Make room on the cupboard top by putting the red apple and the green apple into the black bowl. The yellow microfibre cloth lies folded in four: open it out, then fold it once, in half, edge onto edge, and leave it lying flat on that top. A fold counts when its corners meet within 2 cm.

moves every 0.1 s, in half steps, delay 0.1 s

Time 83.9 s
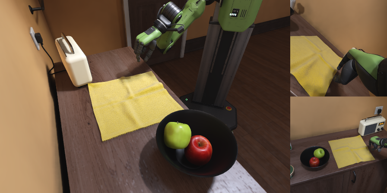C541 R493594421475597495418476448011t514528625i515566626m506544574r490540566e523607486

R500500500
hold
hold
R511522504505500496500
R521546507510498490500
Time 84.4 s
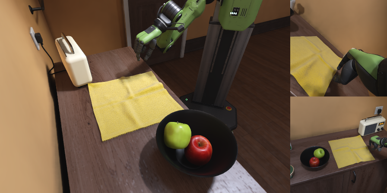C541 R494595422477597496418478448011t514528625i515566626m506544574r490540566e523608487

R527564509513498487500
R527568509513500485500
R522562506512500486500
R514550502510500490500
R506540501509500493500
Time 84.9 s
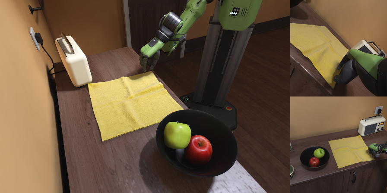C541 R500612424488599507416493446011t514528625i515566626m506544574r490540566e530614489

R503532500506500495500
R502520499503500498500
hold
Rt501499500
hold
Rt501505500i501494500
R497502500
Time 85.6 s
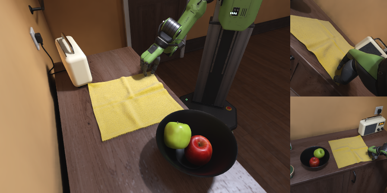C541 R501616424491599510416497446011t514528624i515566626m506544574r490540566e531615490

R496502498t501506500i501493500
R495502497t501506500i501493500
R493502495t500505500i500493500
R493502495t500505499i500492499
R495502497t500506500i501492499
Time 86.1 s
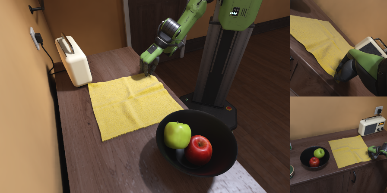C541 R500616423490599510416497446000t515536625i516556626m506544574r490540566e531615489

R493502498i501493498
R493502498t500506500i501493498
Rt501510497i502491497m500500499r500500499
Rt502517494i503485494m500500497r500500497
Rt503523491i504480491
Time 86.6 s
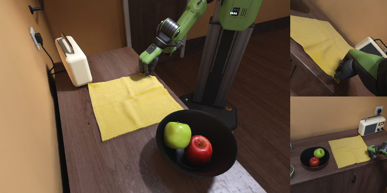C541 R499616422490599510416497446000t515536626i517551625m506544574r490540566e530614489

Rt502524491i502480491m500500497r500500497
Ri502480491m500500497r500500497
Rm500500497r500500497
R500498500m500500497r500500497
R502480496497500502500m500500497r500500497
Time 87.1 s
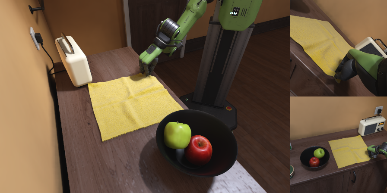C541 R499616422490599510416497446000t513537625i517550625m506544569r490541561e530614489

R505456491492498503500m500500497
R510436480488496504500m500500497r500501497
R517430469484494502500m500500497
R523434459483492501500
R526442449482492496500m500501498r500501499
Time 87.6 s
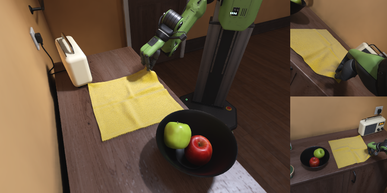C541 R501602417488599500418490444000t513537625i517550625m506544564r490541557e530611479

R530452441484494492500
R532464434487494487500r500501499
R534476430489494483500
R533488428494494482500
R531500435495494484500
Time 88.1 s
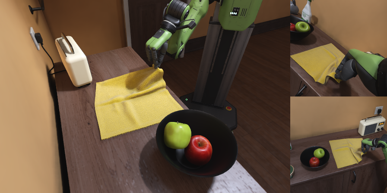C541 R510592400499599487420491440000t513537625i517550625m506545563r490543555e537605463

R527510443496496485500
R525520450497496487500
R523524451499496488500
R524528453499496488500
R523528454498496491500
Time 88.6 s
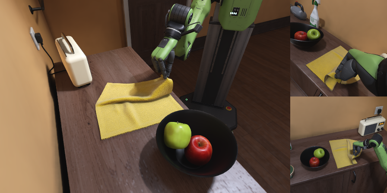C541 R517596386512598486422500437000t513537625i517550625m506545563r490543555e544604455

R521528456497496492500
R519524462495498494500
R513514477
hold
R502500499
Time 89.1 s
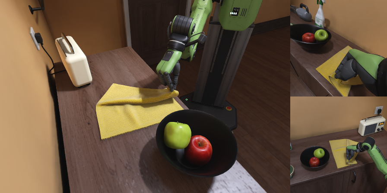C541 R521602377518597484424503435000t513537625i517550625m506545563r490543555e548604453

hold
R502500499500500500500
hold
R502508496
R507522487499496498500
R512532480
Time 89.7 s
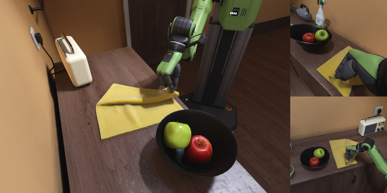C541 R522604375518597484424503435000t513537625i517550625m506545563r490543555e549604453

R513536477499496498500
R510534477497496500500
R511532479497496500500
R510524484499496498500
hold
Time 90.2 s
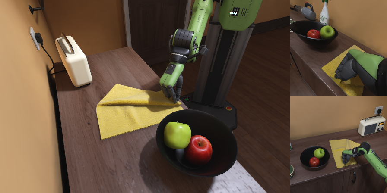C541 R525613370520597483427503432000t513537625i517550625m506545563r490543555e553606453

R500504497
hold
R500500500
hold
Rt503520493i503483493m500500501r500500501
Rt503509496i501496497m500499505r500499505
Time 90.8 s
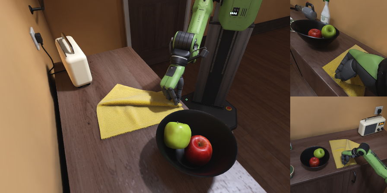C541 R525613370520597483427503431000t513537625i517550625m506545563r490543556e553606453

Rt502496499i499510500m500499509r500499507
R500500500t502491499i498515500m500501508r500500507
Rt502489500i498515500m500500503r500499505
Rt500493500i498509500m500500502r500498504
Ri500503500
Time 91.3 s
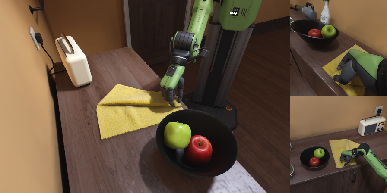C541 R525613370520597483427503432012t515528624i515566625m506544572r490541565e553606453

Rm500500502
Ri500499500m500500502
hold
R500498500t500504500i500497500
Rt501509498i501493498m500500498r500501498
R500484500501498502500t501513497i502489497m500500497r500500497
R500462500502494503500t501508498i501493498m500500497r500500497
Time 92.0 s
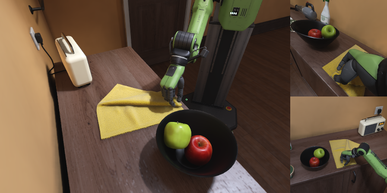C541 R525612370520597484428503431001t516535623i516560624m507544572r490540564e552606453

R487440503505492509500t500493502i499506502m500500502r500500502
R463430508507490515500t499489503m500500502
R438440521512492519500t499491502
R420464535518494519500m500500501
R412484546519496521500
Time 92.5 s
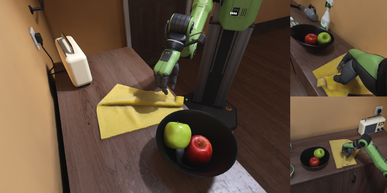C541 R513598374508599493433501426011t515528625i515565625m507544574r490540566e544597449

R408494552519496521500
R408494554519496521500
R408494554519496521500
R408496554517496522500
R406496556517494522500
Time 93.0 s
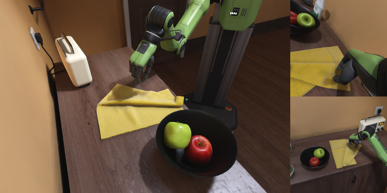C541 R488596388489599510435501424011t515528624i515565626m507544574r490540566e531593456

R417496550515496519500
R434496542512496516500
R457498529509498511500
R478500514
R495500504501500502500
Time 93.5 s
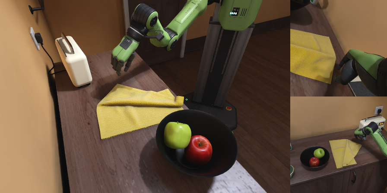C541 R473595398477596519438501422011t515528624i515565626m507544574r490540566e523591461

hold
hold
hold
R500502500
R500510500e500510500
R500526500e500526500
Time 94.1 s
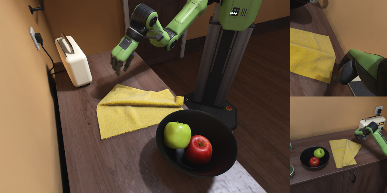C541 R473596398477595519438501422011t515528624i515565626m507544574r490540566e523592462

R500540500e500540500
R500546500e500544500
R500540500e500542500
R500526500e499530498
R500510500
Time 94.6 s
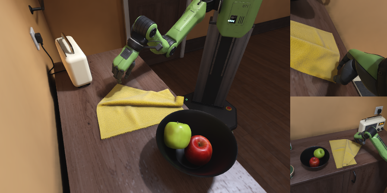C541 R473606398477595519438501422011t515528624i515565626m507544574r490540566e523602461

hold
hold
hold
hold
R490512503503492508500
R479522506505484516500
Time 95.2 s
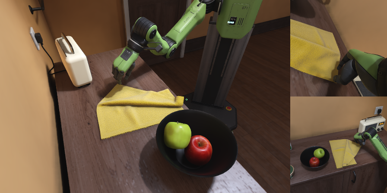C541 R472607398477595519438500422011t515528624i515565626m507544574r490540566e523603462

R475532507508482519500
R479536506509480518500
R490536503510482515500
R496530501507484512500
R500518500
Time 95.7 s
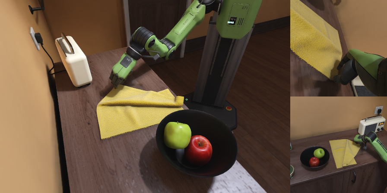C541 R467615399459589521452498412011t515528624i515565626m507544574r490540566e524609468

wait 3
R500504500
Rt501499500
Ri499501500
R499506498
hold
R500504500
Rt501503500i500496500
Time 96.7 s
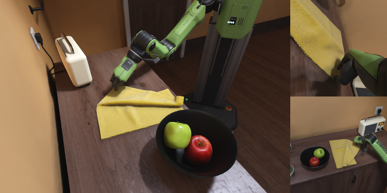C541 R467616400457588520454498411011t514528624i515566625m507544574r490540566e524609469

R498504497t501504500i501495500
R496504495i501494500
R498504494t501504500i501494500
R498504494t501504500i501494500
R498506494t501504500i501493500
R498506494t501505500i501493499
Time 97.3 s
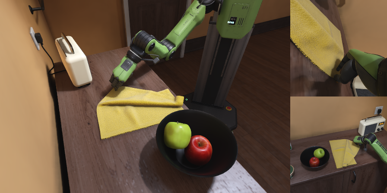C541 R466616398457588520454498411004t514532624i516559626m507544574r490540566e524609468

R498506494502500499500t501505500i501492499
R498506494t501506500i501492499
R499506496500500500500t501506500
Rt501507499i501494498
Rt501507499
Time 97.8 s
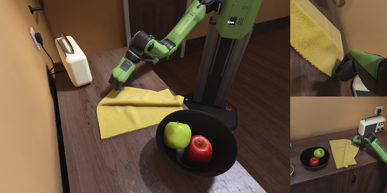C541 R466616397457588519455498411000t514536625i516552626m507544574r490540566e524608467

Rt501510497i501492498m500500499r500500499
R499502498t502516495i502486495m500500497r500500497
R498480494496506495500t503521492i504481492
R496454485491510492500t503520493i503483492m500500497r500500497
R497430474484514490500m500500497r500500497
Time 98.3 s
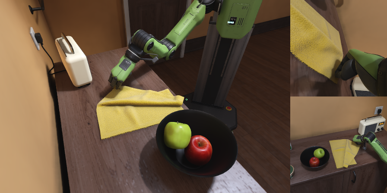C541 R465612396460590518452497413000t512541624i517548624m507544571r490540563e523605465

R498422461479516489500m500500497r500500497
R496426450476514486500i503483492m500500497r500500497
R493436439475514484500i502485493m500500497r500500497
R492450428475512484500t506517494i502486494m500500497
R492462422475510484500m500500497r500501498
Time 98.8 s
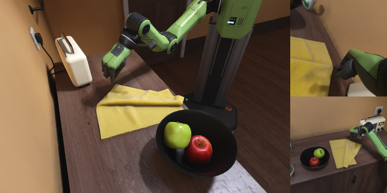C541 R464595381475597503440486421000t511542624i517549625m507544566r490540558e523589452

R494480421476510483500t505514495i502489495m500500497r500501498
R494498421478510484500t504502500i501499500
R494516431479508486500t504503499m500500502r500501501
R496526440481508489500i501498499m500500503r500500503
R495530445480508490500t503503498m500500504r500500503
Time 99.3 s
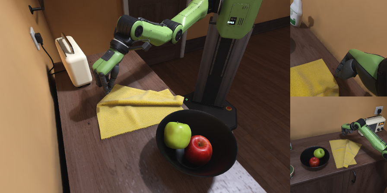C541 R463595362488598486431482430000t512541624i518551626m507544566r490542558e526572444

R496532447477508493500t502502498i500499499m500500503r500499503
R496534450473508498500t502501500i500503501m500500504r500499504
R498530458473506501500t502504499i500502500m500500504
R499520476483504501500i500501500
Rm500500501
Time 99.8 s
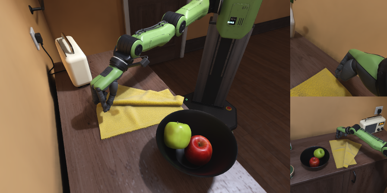C541 R463602350490594467426471439000t512539624i518549625m507544571r490541563e528565442

Rt502503499i500502500
Rm500500501r500500501
hold
Ri500502500
Rt502504499
hold
Rm500500499
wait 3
Rt502503499
hold
hold
Ri500502500r500500499
Rt502504498i501502500
R501498512510498500500t502501499i501505501
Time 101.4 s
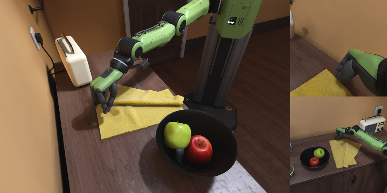C541 R462602350490594466427470439000t512539624i518549625m507544571r490541564e528565442

R502494532522496498500t501492500i499513502m500500501r500500501
R503492549530494499500t501484500i498523502m500500503r500500503
R507492561532492502500t501484500i498524501
R509492569531490507500t501490500i498513498
R510494574529490511500i498504498
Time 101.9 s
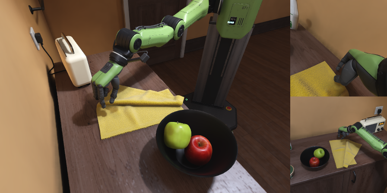C541 R463601362490599487430484430018t514524624i517570627m507544574r490540566e526576445

R512498580527488512500t500500501
R513504584525488516500i499499500
R513510591528486519500t500501500
R514516596528486519500i500499500
R512516590526488517500
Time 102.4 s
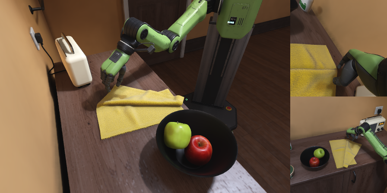C541 R466601385476597509440492420019t514523624i515571626m507544574r490541566e523595456

R511516575524490514500t501501500
R507510548515492509500i500499500
R503504520
R501500504503500500500
hold
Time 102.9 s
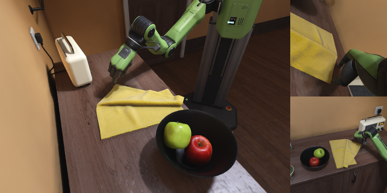C541 R468604398466592519446498416017t515524624i515570626m507544574r490541566e522602463

hold
R491514502501498502500
R484532505502496506500
R482544506503494508500
R487544506503494508500
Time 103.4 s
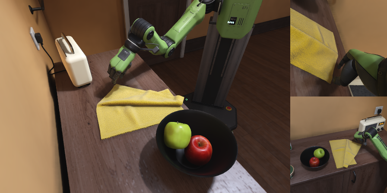C541 R466608399463591521447498415017t515524624i516570626m507544574r490541566e522604465

R492540503504494505500
R498534501504494505500
R500520500
R500508500
hold
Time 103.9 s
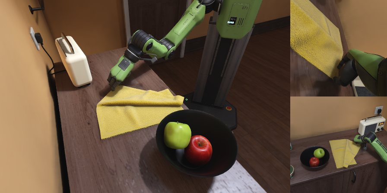C541 R464616400459589521451498413017t515524624i515570626m507544574r490541566e523608468

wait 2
R500504500i499499500
hold
R500506500
Rt500500501
hold
Ri500500499
R499504498t500504500i500494499
R498504497t501506500i501494500
R495504494t501506500i501496501
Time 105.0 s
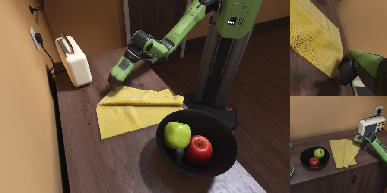C541 R464616400459589521451498413014t514526625i515567625m507544574r490541566e523608468

R497504492t501506499i500496500
R497504492500500500500t501506500i500495500
R495504491t501505500i501495500
R495504491499500498500t501504500i501495500
R497504492t501506500i501495500
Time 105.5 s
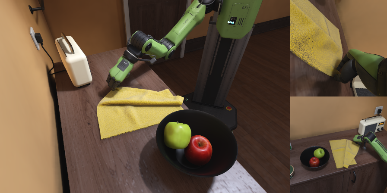C541 R463616398459589521452498412003t514533625i516559625m507544574r490541566e523606467

R498504491i501496500
R499506493500498500500t501506499i501496500
R499506496t501508499i500495500
Rt501507499
Rt501503499i500494499
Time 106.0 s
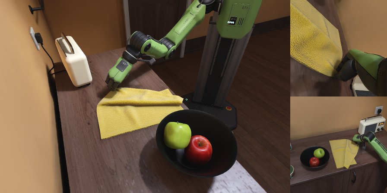C541 R462616397459589520452498412000t513536626i516555626m507544574r490541566e523606466

Rt502510497i501492497
R499502498500502497500t503517495i503486495m500500497r500500497
R499490496499506493500t504524492i504480492
R499474493497512487500m500500497r500500497
R499460488494516482500i503479492m500500497r500500497
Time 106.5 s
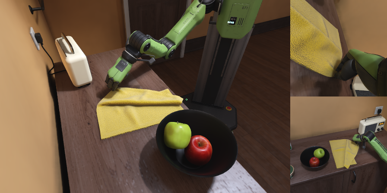C541 R462615396463590521450499414000t513537625i516554626m507544572r490541563e522603463

R499454486491518482500m500500497r500500497
R498456484492518483500m500500497r500500497
R496462482492514486500t503524491m500500497r500500497
R499476488494508492500m500500497
Rm500500497r500501497
